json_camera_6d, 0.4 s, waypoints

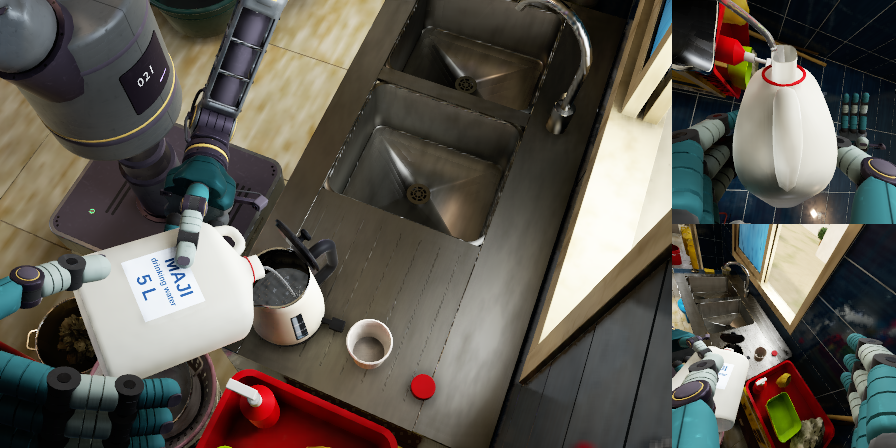R -236 120 679, 81 -1 58, 48 57 -67, 202, tips 0 -119 232, 37 116 235, 0 116 235, -37 116 235. L -250 85 1053, -3 81 -58, 23 -56 -79, 111, tips 0 70 232, 37 -71 234, 0 -69 234, -37 -67 234. Camera 2148, -3 -43 -90
{"right": {"position": [-0.236, 0.120, 0.679], "rotation": [0.321, -0.825, -0.466, 0.483, 0.565, -0.669], "gripper": 0.202, "thumb": [0.000, -0.119, 0.232], "index": [0.037, 0.116, 0.235], "middle": [0.000, 0.116, 0.235], "ring": [-0.037, 0.116, 0.235]}, "left": {"position": [-0.250, 0.085, 1.053], "rotation": [0.972, 0.158, 0.174, 0.233, -0.563, -0.793], "gripper": 0.111, "thumb": [0.000, 0.070, 0.232], "index": [0.037, -0.071, 0.234], "middle": [0.000, -0.069, 0.234], "ring": [-0.037, -0.067, 0.234]}}

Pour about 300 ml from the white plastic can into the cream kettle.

{"right": {"position": [-0.236, 0.120, 0.679], "rotation": [0.320, -0.826, -0.464, 0.483, 0.564, -0.670], "gripper": 0.202, "thumb": [0.000, -0.119, 0.232], "index": [0.037, 0.116, 0.235], "middle": [0.000, 0.116, 0.235], "ring": [-0.037, 0.116, 0.235]}, "left": {"position": [-0.250, 0.085, 1.052], "rotation": [0.973, 0.157, 0.170, 0.230, -0.566, -0.792], "gripper": 0.097, "thumb": [0.000, 0.046, 0.229], "index": [0.037, -0.057, 0.233], "middle": [0.000, -0.054, 0.233], "ring": [-0.037, -0.049, 0.233]}}
